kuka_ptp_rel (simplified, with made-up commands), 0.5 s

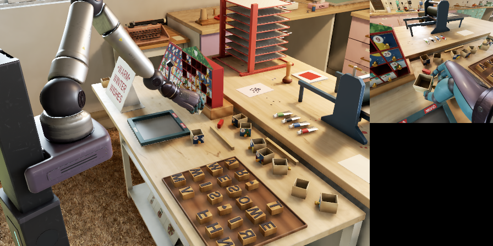R joints -41 54 -33 109 42 -16 57, 617 63 104, 50 28 -82, 48 -88 -1, 25, tips 15 19 124, 15 73 126, 6 45 63, -10 43 55, -22 41 51. Torso joints 747. Base. Camera -316 -928 788, 58 65 -49, 74 -67 -3

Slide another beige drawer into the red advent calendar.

PTP_REL {A1 -22.30, A2 27.05, A3 -31.35, A4 -8.05, A5 16.91, A6 33.14, A7 19.55}
GRIP(9.5)
